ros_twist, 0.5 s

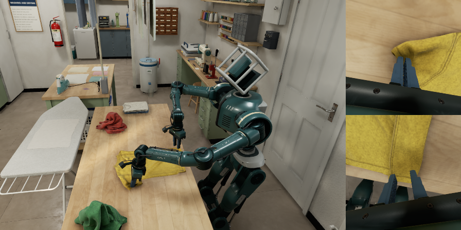R 382 -66 935, 0 0 -100, 45 -89 0, 28. L 666 199 896, 27 0 -96, 1 -100 1, 3. Base. Camera 639 1155 1790, -16 -88 -46, -99 17 2

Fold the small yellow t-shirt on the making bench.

right_twist: {linear: {x: -0.003, y: 0.125, z: 0.057}, angular: {x: 0.00, y: -0.01, z: -0.44}}
right_gripper: {position: 0.028}
left_twist: {linear: {x: 0.000, y: 0.000, z: 0.000}, angular: {x: 0.00, y: 0.00, z: 0.00}}
left_gripper: {position: 0.006}
cmd_vel: {linear: {x: 0.000, y: 0.000}, angular: {z: 0.000}}
